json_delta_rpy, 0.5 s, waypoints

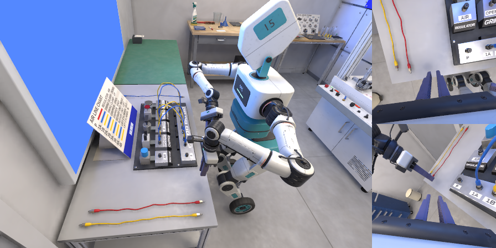R 346 214 126, 15 82 -55, 45 -56 -70, 24. L 407 364 87, 6 0 -100, -4 -100 0, 16. Base. Camera 587 862 816, -13 -75 -65, -99 12 6

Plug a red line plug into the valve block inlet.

{"right": {"position": {"x": -18.6, "y": 92.4, "z": -66.2}, "rotation": {"roll": 6.4, "pitch": 22.8, "yaw": -5.2}}, "left": {"position": {"x": 0.0, "y": 103.8, "z": -36.9}, "rotation": {"roll": -0.1, "pitch": 3.6, "yaw": 3.7}}}
